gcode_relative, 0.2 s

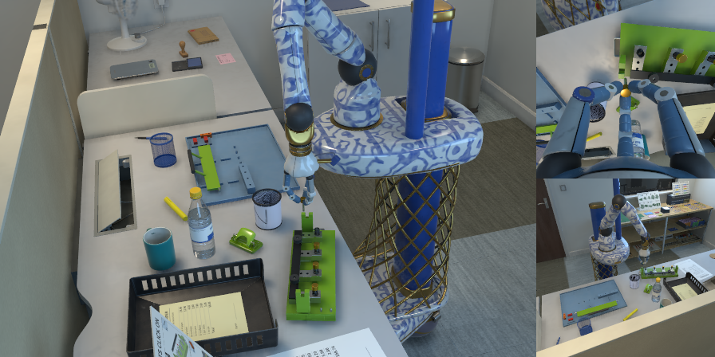R 299 245 150, -1 0 -100, 68 73 -1, 10, tips 0 -13 146, 12 6 147, -12 6 147. Base. Camera 635 1588 1106, -15 -83 -54, -97 22 -6

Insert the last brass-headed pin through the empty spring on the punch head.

G91 G1 X-17.9 Y25.7 Z-6.6 A-0.1 B0.3 C3.4 S0.0
